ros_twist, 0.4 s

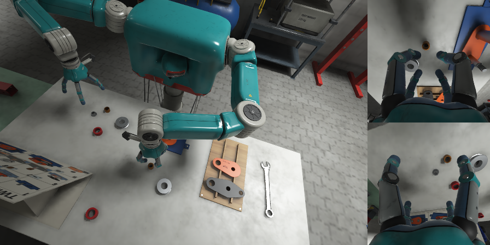R 336 -299 134, 0 0 -100, 84 54 0, 126, tips 0 -73 123, 72 0 123, 0 72 123, -72 0 123. L 495 86 101, -1 1 -100, -67 -74 0, 46, tips 0 29 123, 29 0 123, 0 -30 123, -30 0 123. Base. Camera 720 198 703, -57 -7 -82, -31 94 13

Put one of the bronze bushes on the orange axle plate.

right_twist: {linear: {x: 0.000, y: 0.000, z: 0.000}, angular: {x: 0.00, y: 0.00, z: 0.00}}
right_gripper: {position: 0.126}
right_thumb: {thumb_x: 0.000, thumb_y: 0.000, thumb_z: 0.000}
right_index: {index_x: 0.000, index_y: 0.000, index_z: 0.000}
right_middle: {middle_x: 0.000, middle_y: 0.000, middle_z: 0.000}
right_ring: {ring_x: 0.000, ring_y: 0.000, ring_z: 0.000}
left_twist: {linear: {x: 0.016, y: -0.003, z: -0.076}, angular: {x: -0.02, y: 0.00, z: 0.00}}
left_gripper: {position: 0.046}
left_thumb: {thumb_x: 0.000, thumb_y: 0.000, thumb_z: 0.000}
left_index: {index_x: 0.000, index_y: 0.000, index_z: 0.000}
left_middle: {middle_x: 0.000, middle_y: 0.000, middle_z: 0.000}
left_ring: {ring_x: 0.000, ring_y: 0.000, ring_z: 0.000}
cmd_vel: {linear: {x: 0.000, y: 0.000}, angular: {z: 0.000}}
